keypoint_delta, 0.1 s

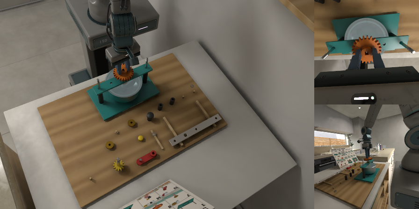R -45 770 582, 0 100 0, -84 0 -55, 27. Base. Camera 954, 9 87 49, 99 -11 0

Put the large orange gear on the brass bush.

R500504500478500485523500515 B500500500
